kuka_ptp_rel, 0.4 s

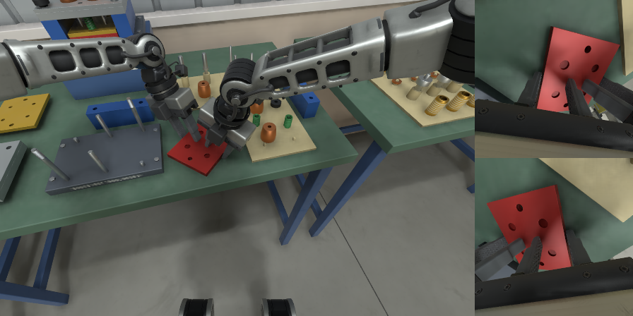R joints 96 10 -116 88 -89 48 109, 464 49 13, 15 26 -95, -48 -82 -31, 41. L joints 86 29 -103 70 -69 72 6, 507 124 13, -16 -28 -95, -48 -82 32, 41. Torso joints 380. Base. Head 0 52. Camera 115 0 418, 62 0 -79, 0 -100 0

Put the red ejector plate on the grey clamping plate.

R: PTP_REL {A1 0.75, A2 0.25, A3 0.50, A4 0.60, A5 0.29, A6 0.49, A7 -0.22}
R: GRIP(38.2)
L: PTP_REL {A1 0.78, A2 0.20, A3 0.19, A4 0.90, A5 0.08, A6 0.43, A7 0.84}
L: GRIP(38.2)
